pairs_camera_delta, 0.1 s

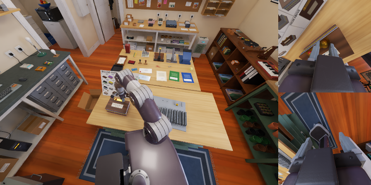R 382 715 239, 1 60 80, -41 73 -55, 94. L -171 71 966, 0 59 80, 46 71 -53, 34. Base. Head 80 53. Camera 925, 0 -59 -80

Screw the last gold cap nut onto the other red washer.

R: position x=+0 y=+0 z=+0 rotation rx=+0.0 ry=-0.1 rz=+0.0 | L: position x=+20 y=-11 z=-16 rotation rx=-0.1 ry=-0.7 rz=-1.0 | base forward=+0 left=+0 turn_left=+0.0
